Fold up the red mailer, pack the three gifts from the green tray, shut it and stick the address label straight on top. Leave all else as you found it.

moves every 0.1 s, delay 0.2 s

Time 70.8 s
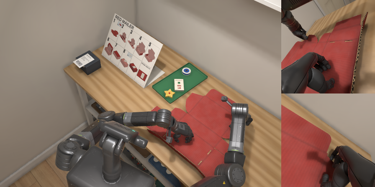C551 R633797444488599491580515558027t516517607i516576607m506544574r490540566l479539560e597761360 L559801422501600500400501497031t515474623i521429625m504426625r488425622l472423610e462781438

R496497500499498500500
R496494499499497501500
R495490499499497501500
R494487498499498501500
R493486497498498502500i501493499
R493485497498498502500i501494499
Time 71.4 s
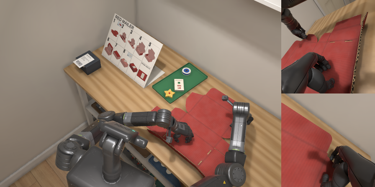C551 R632794444487599490578516560027t516517607i516575607m506544574r490540566l479539560e597760360 L559801422501600500400501497031t515474623i521429625m504426625r488425622l472423610e462781438

R493484497499498502500
R493484497499498502500
R493484496498498502500
R493483496498498502500i501495499
R493482495498498502500
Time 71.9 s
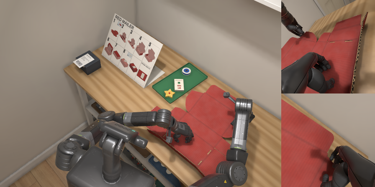C551 R631786442484598487576520561027t516517607i516575607m506544574r490540566l479539560e598756360 L559801422501600500400501497031t515474623i521429625m504426625r488425622l472423610e462781438

R493483495498498502500i500496499
R493482495498498502500
R493483495499498502500i500497499
R494483495499498501500
R494484495499498501500i500498500
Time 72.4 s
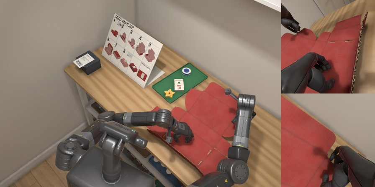C551 R628778439481597484574525563026t516517607i516574607m506544574r490540566l479539560e598752361 L559801422501600500400501497031t515474623i521429625m504426625r488425622l472423610e462781438

R495486495499498501500
R496489496498499502500i500499500
R498493498i500500499
hold
Ri500501500
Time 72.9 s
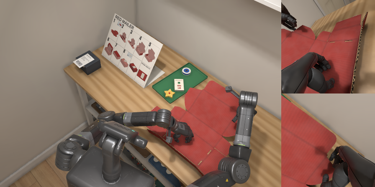C551 R626772437479596481572529564026t516517607i516574608m506544574r490540566l479539560e599749361 L559801422501600500400501497031t515474623i521429625m504426625r488425622l472423610e462781438

R499499500i500502501
hold
Ri500502500
hold
Rt504502501i499504501m500500501
Rt527516504i500519507m500499515r500499505l500500501
Rt546536497i502539506m498529546r498509535l500500514
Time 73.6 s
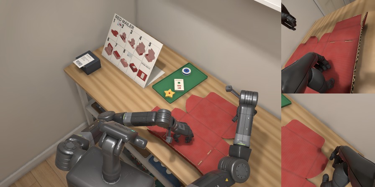C551 R626772437479596481572529564028t516517607i516577608m506544574r490540566l479539560e598749361 L559801422501600500400501497031t516474623i521429625m504426625r488425622l472423610e462781438

Rt548554483i508555493m497581544r494551554l492522540
Rt526563469i507544485m499602515r493595533l482564537
Rt497555468i508525486m501579487r494596498l481577515
Rt486536478i505509492r497559477l487559491
Rt488517488i503500500r499520484l497524487
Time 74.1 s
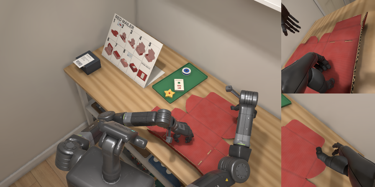C551 R626772437479596481572529564036t571587583i523638602m504639614r483624614l463593604e598749361 L559801422501600500400501497031t516474623i521429625m504426625r488425622l472423610e462781438

Rt495503500i500483510m500492505r500501498
Rt502497504i498460513m500468513r502480512l502492504
Rt501495506i497451505m500449508r504454515l505474509
Rt503496504i498461495m500450498r504448504l507462503
Rt502497502i499478493m500469493r502458494l506466497
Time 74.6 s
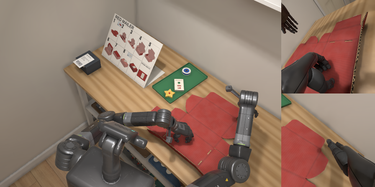C551 R626772437479596481572529564000t561600577i524603613m505617620r484622612l462607596e598749361 L559801422501600500400501497031t516474623i521429625m504426625r488425622l472423610e462781438

Rt503498501i500491496r501478492l503477492
Rt502498501m500495497l501489495
Rt502498501
R500502504502498498500r500499500
R503506512505496496500
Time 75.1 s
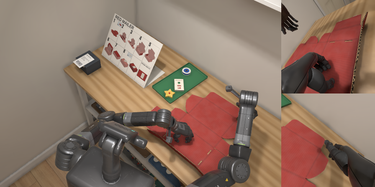C551 R626772437479596481572529564000t564597579i523581605m505585612r487579606l468569591e598749361 L559801422501600500400501497031t516474623i521429625m504426625r488425622l472423610e462781438

R506511520508494493500
R508514527510493491500
R509517531512492489500
R510517533513491489500
R510519532512491489500
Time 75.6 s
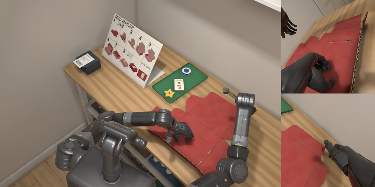C551 R630778448493599493567510574000t564596580i523581605m505584611r487579606l468569591e597753362 L559801422501600500400501497031t516474623i521429625m504426625r488425622l472423610e462781438

R510522531511492490500
R511526529510495492500
R511529527509497493500
R510530524508498495500
R508525519506498496500
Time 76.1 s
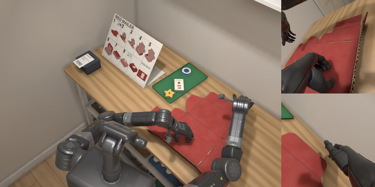C551 R637790464508599511557486581000t564596580i523581605m505584611r487579606l468569591e593760367 L559801422501600500400501497031t516474623i521429625m504426625r488425622l472423610e462781438

R505522513504499497500
R501522506
R499522500501500499500
R499519499
R498513498
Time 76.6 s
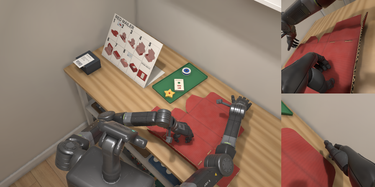C551 R640803470512598517555479581000t564596580i523581605m505584611r487579606l468569591e588763371 L559801422501600500400501497031t516474623i521429625m504426625r488425622l472423610e462781438

R494506496
R492501492
R490499490
R490499489e510507483
R491499491
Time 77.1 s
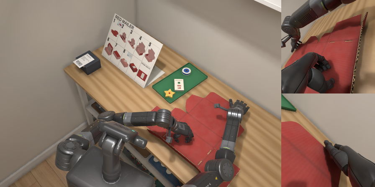C551 R637807468513598518555478581000t564596580i523581605m505584611r487579606l468569591e590769366 L559801422501600500400501497031t515474623i521429625m504426625r488425622l472423610e462781438

R492500492
R491501494i500495499
R493500495i500493499
Ri501491499 L497510501
Ri501490499
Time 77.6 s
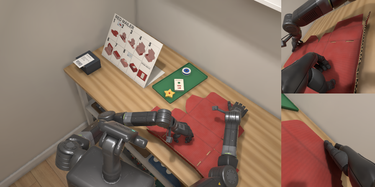C551 R635807464512598517556479580000t564596580i522586605m505584611r487579606l468569591e593770361 L558801422500600500400500497034t517477624i521430625m504426625r488425622l472423610e462781438

R495501500i501489499
Ri501489499 L497509501
R495500500i501489499
R498499502500498499500i501490498
R500497504500497499500
R499491504
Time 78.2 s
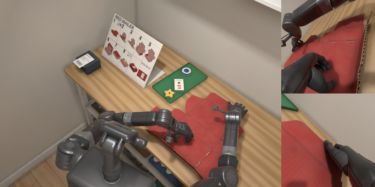C551 R635807464512598517556479580000t564596580i523582605m505584611r487579606l468569591e593770361 L558801422500600500400500497036t517479624i521430625m504426625r488425622l472423610e463781438

R497484501
R496478499500499499500i500497500
R496475497499499500500i500499501
R494472496i500500501
R493471495i500501501
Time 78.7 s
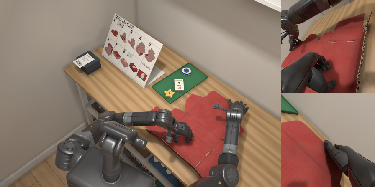C551 R635801465512598517554480581000t564596580i523575603m505584611r487579606l468569591e593768362 L558801422500600500400500497036t517479624i521429625m504426625r488425622l472423610e463781438

R493472495i500502500
R493472494i500502500
R492473493499500500500i500502500
R492473492i500502500
R492474492i500502500e506489495
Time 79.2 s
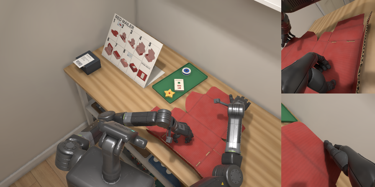C551 R632787462511598516554480582000t564596580i523577605m505584611r487579606l468569591e596764360 L558801422500600500400500497036t517479624i521429625m504426625r488425622l472423610e463781438

R491475492i500502500
R494484495
R497493498
hold
R499499500
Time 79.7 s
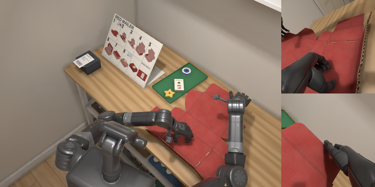C551 R628776458511598515554481582000t564596580i523580605m505584611r487579606l468569591e599760358 L558801422500600500400500497036t517478624i521429625m504426625r488425622l472423610e463781438

hold
R498496498500500501500
R495491495499501501500
R491486490499501501500
R488481487500501501500
R486479485500501501500
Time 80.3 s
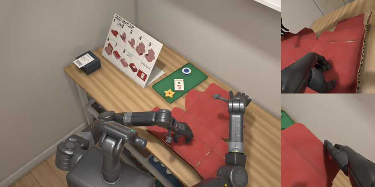C551 R627774457510598514555482582000t564596580i523581605m505584611r487579606l468569591e599759357 L558801422500600500400500497036t517479624i521429625m504426625r488425622l472423610e463781438

R485478485i499498500
R484478486499500500500
R484479485i500498499
R483480485499500501500i500498499
R483481484
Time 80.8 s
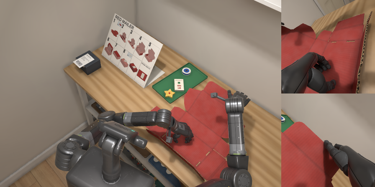C551 R620763449510599514556483581000t564596580i522581605m505584611r487579606l468569591e602756353 L558801422500600500400500497036t517479624i521429625m504426625r488425622l472423610e463781438

R483482484t500499500i500497499
R483483483
R482484483498500500500
R481485482i500495499e504492494
R480487482
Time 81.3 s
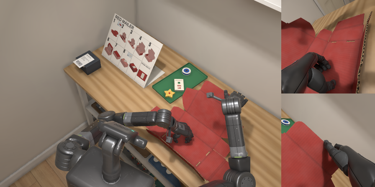C551 R612754441509599514556484581000t566595579i523583605m505584611r487579606l468569591e604754350 L558801422500600500400500497036t517479624i521429625m504426625r488425622l472423610e463781438

R480488481
R480489481498500501500i500493498
R480490481t498501501i500492498
R479491481t498501502i500491498
R479493481t497501502i500490498e503493495
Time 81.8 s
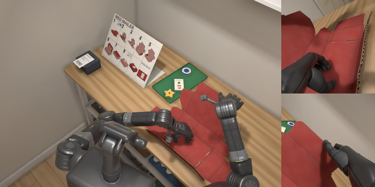C551 R602747431508599513556485581000t567594579i523584605m505584611r487579606l468569591e605752346 L558801422500600500400500497036t517479624i521429625m504426625r488425622l472423610e463781438

R478494480497500500500t494503501i500489497e504488492
R478496480e505485490
R478497481t492503501i500488497e504484490
R478498481i500487496e503484490
R478499482497501501500e503483491
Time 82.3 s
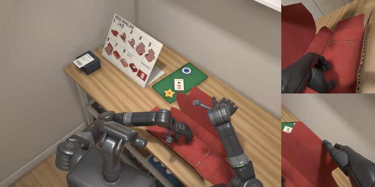C551 R592743421507599513555485582000t569594580i523584606m505584611r487579606l468569591e608746341 L558801422500600500400500497036t517479624i521429625m504426625r488425622l472423610e463781438

R478501481496501501500i500486495e502484491
R480502483t490505500i500485495r500499499e502484492 L498510502
R483502486t489505499i500484495e501484493
R487503491t488506499i499484494
Rt486507499e499492501
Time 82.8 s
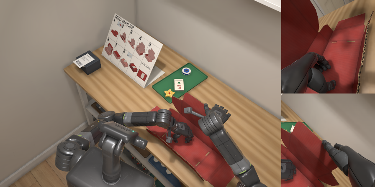C551 R583742412506599513555486582000t570592581i524584606m505584611r487579606l468569591e609740335 L558801422500600500400500497038t517480624i521429625m504426625r488425622l472423610e463781438

Rt488507499i499483493r500500501
Rt487507498
Rt486508498i500482493
Rt485508498i500482492
Rt485508498i500481492
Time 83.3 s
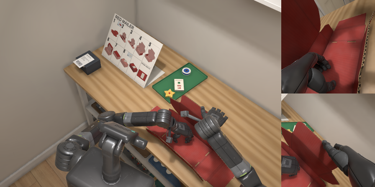C551 R580742409506599513554486583000t570592581i523584606m505584611r487578606l468569591e609738332 L558801422500600500400500497038t517480624i521429625m504426625r488425622l472423610e463781438

Rt484509497
Rt483509497i499481492 L498510502
Rt483510497i499482491
Rt482510497
Rt481510497
